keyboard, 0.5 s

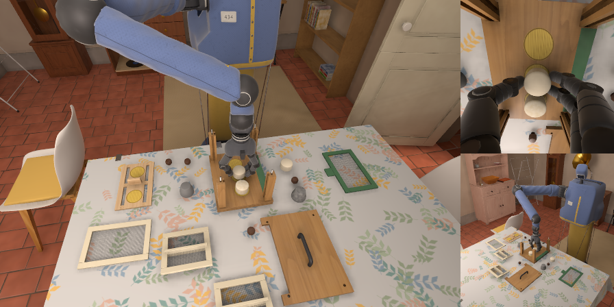R 34 727 586, 0 100 0, 99 0 17, 42, tips 0 -34 176, 15 31 178, -15 30 178. Base. Camera 785, 0 73 68, 100 0 0

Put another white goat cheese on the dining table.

> r29 w1 x15
